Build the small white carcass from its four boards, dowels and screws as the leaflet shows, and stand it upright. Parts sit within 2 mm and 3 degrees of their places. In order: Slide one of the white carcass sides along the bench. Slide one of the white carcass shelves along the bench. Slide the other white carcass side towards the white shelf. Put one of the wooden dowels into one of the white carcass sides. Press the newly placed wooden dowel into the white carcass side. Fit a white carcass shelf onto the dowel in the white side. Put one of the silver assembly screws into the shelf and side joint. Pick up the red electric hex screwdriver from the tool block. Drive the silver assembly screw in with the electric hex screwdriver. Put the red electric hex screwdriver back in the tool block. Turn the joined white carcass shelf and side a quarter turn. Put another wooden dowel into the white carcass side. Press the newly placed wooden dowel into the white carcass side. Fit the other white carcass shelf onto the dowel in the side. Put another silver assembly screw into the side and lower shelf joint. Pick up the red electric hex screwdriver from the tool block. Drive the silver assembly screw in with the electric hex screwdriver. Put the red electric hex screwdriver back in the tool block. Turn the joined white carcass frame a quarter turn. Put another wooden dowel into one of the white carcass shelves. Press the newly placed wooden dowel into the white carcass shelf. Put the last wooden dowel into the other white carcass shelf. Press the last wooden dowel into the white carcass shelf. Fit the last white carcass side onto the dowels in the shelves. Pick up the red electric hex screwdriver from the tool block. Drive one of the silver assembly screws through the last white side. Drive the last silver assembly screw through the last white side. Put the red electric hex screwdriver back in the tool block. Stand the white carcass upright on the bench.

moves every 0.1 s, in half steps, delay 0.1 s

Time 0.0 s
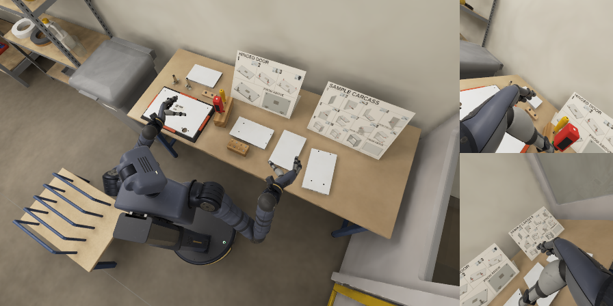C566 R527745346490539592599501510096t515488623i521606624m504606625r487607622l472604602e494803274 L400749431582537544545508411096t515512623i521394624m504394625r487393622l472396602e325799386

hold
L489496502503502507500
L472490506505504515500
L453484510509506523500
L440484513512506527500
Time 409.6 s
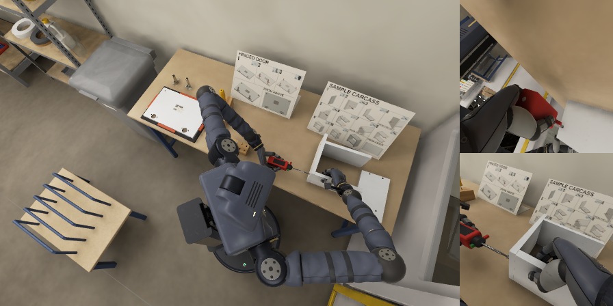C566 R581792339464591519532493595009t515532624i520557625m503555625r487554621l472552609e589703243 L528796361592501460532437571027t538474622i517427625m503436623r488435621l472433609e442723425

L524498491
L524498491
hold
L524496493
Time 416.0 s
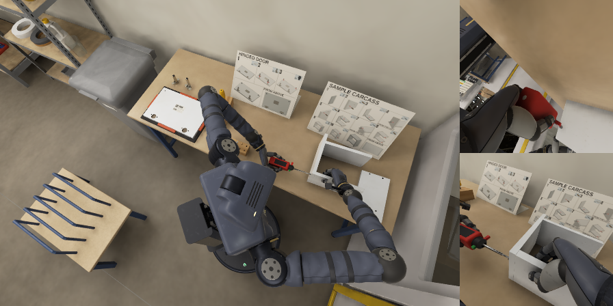C566 R581792339464591519532493594009t514532624i520557625m503556625r487554621l472553609e589702243 L530796360592502460532436570027t539473621i518427625m503436622r488435621l472433609e444724425

hold
hold
hold
hold
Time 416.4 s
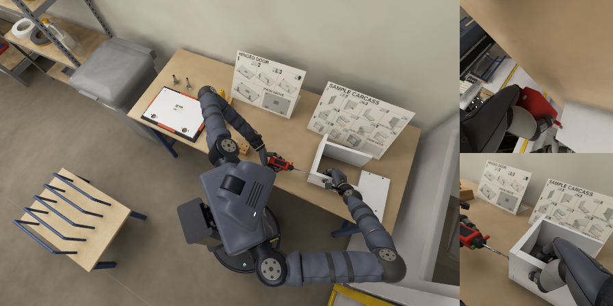C566 R581792339464591519532492594009t514533624i520557625m503556625r487554621l472553609e589702243 L530796360592502461531435570027t538473621i518426625m503435623r488435621l472433609e444724425

hold
hold
hold
hold
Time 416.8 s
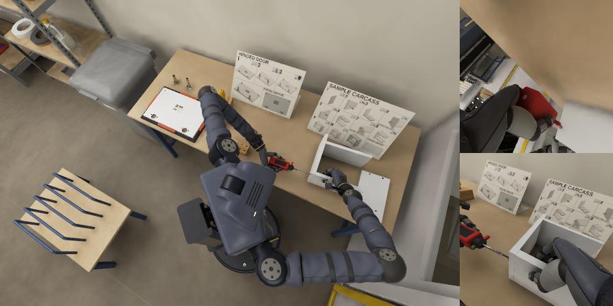C566 R581792339464591519532493594009t514533624i520557625m503556625r487554621l472553609e589702243 L530796360592502461531435569027t538473621i518426625m503435623r488435621l472433609e444724425

hold
hold
hold
hold
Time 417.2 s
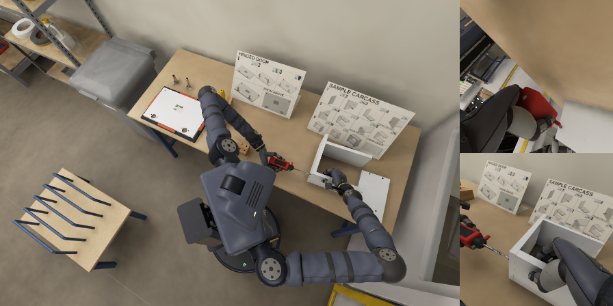C566 R581792339464591519532493594009t514532624i520557625m503556625r487554621l472552609e589702243 L530796360592502461531435569027t538473621i518426625m503435623r488435621l472433609e444724425

hold
hold
hold
hold
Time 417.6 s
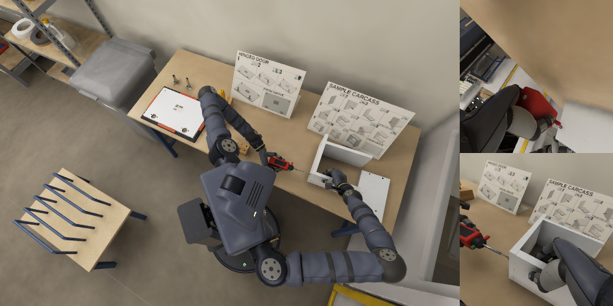C566 R581792339464591519532493594009t514533624i520557625m503556625r487554621l472552609e589702243 L530796360592502461531435569027t538473621i518426625m503435623r488435621l472433609e444724425

hold
hold
hold
hold
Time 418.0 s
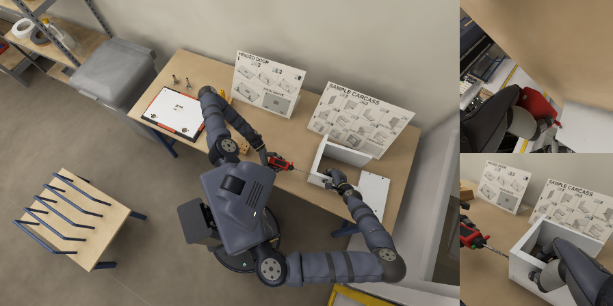C566 R581792339464591519532493594009t514532624i520557625m503556625r487554621l472552609e589702243 L530796360592502461531435569027t538473621i518426625m503435623r488435621l472433609e444724425

hold
hold
hold
hold
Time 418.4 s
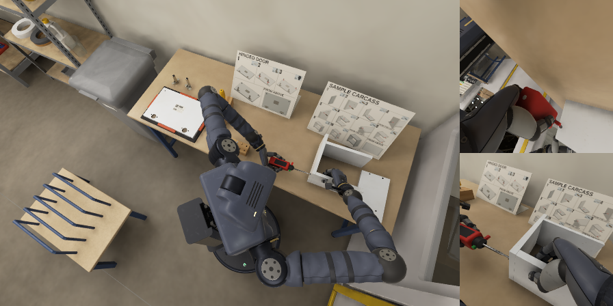C566 R581792339464591519532493594009t515533624i520557625m503556625r487554621l472552609e589702243 L530796360592502461531435569027t538473621i518426625m503435623r488435621l472433609e444724425

hold
hold
hold
hold
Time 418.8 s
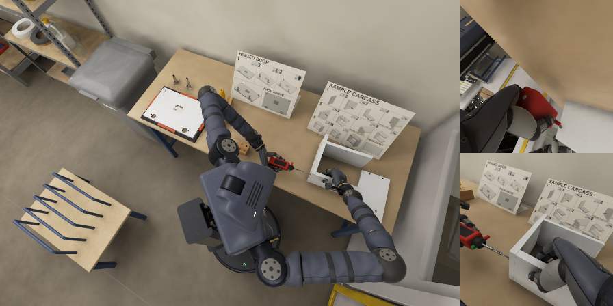C566 R581792339464591520532493594009t515532624i520557625m503556625r487554621l472552609e589702243 L530796360592502461531435570027t538473621i518426625m503435623r488435621l472433609e444724425

hold
hold
hold
hold
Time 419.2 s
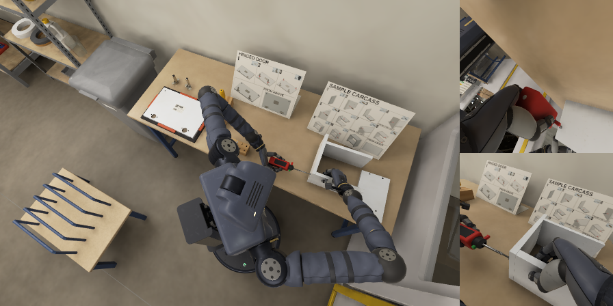C566 R581792339464591520532493594009t515532624i520557625m503555625r487554621l472552609e589702243 L530796360592502461531435569027t538473621i518426625m503435623r488435621l472433609e444724425

hold
hold
hold
hold
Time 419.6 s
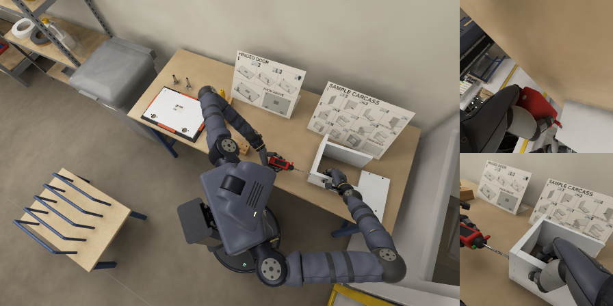C566 R581792339464591520532493594009t515532624i520557625m503555625r487554621l472552609e589702243 L531796360592502461531435569027t538473621i518426625m503435623r488435621l472433609e444724425

hold
L521494490
L521494488
L525494489
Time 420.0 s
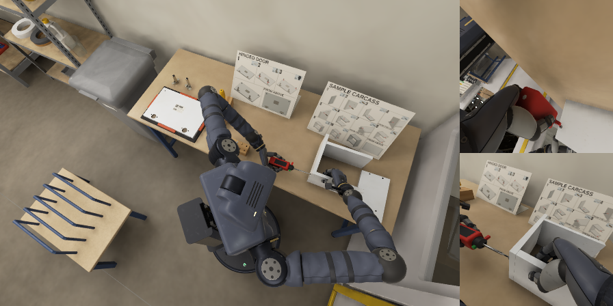C566 R581792338464591519532493594009t515532624i520557625m503555624r487554621l472552609e589702243 L530796360592502461531436570026t540473621i518426625m503436623r488435621l472433609e444724425

hold
L523494489
hold
L525494489
